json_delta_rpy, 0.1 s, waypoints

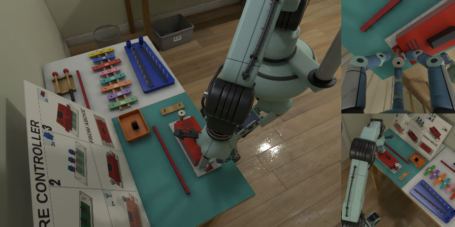R 394 356 868, 0 0 -100, -84 -55 0, 34, tips 0 -25 146, 22 12 147, -21 13 146. Camera 573 555 1420, -19 -56 -81, -94 33 -1

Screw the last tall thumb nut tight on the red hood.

{"arm": {"position": {"x": -0.3, "y": -0.4, "z": 1.1}, "rotation": {"roll": 0.0, "pitch": 0.0, "yaw": -0.1}, "grip": 0.18, "thumb": {"thumb_x": 0.0, "thumb_y": 4.0, "thumb_z": 0.0}, "index": {"index_x": -4.0, "index_y": -2.0, "index_z": 0.0}, "middle": {"middle_x": 3.0, "middle_y": -2.0, "middle_z": 0.0}}}
